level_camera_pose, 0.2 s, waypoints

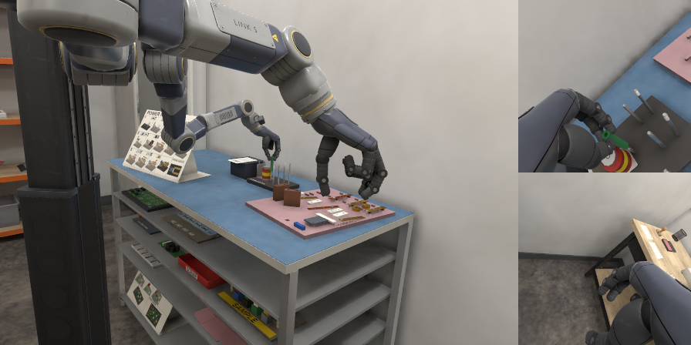R 151 171 576, 1 100 0, 100 -1 0, 49, tips 15 14 125, 24 79 126, 6 78 125, -10 40 66, -21 40 60. L 61 310 1457, 7 100 0, -88 6 -47, 0, tips 14 -41 124, 24 -59 125, 6 -54 124, -10 -43 56, -22 -42 51. Base. Camera 428, 1 25 97, 100 -4 0
R538543394501600500600499500049t500500500i500500500m500500500r500500500l500500500 L515577614507600500412506453000t500500500i500500500m500500500r500500500l500500500 B500500500

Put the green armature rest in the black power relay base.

R538543394500600500600499500049m500499500l499500499 L515579614508600501412507453000t502496499i498508497l501501501
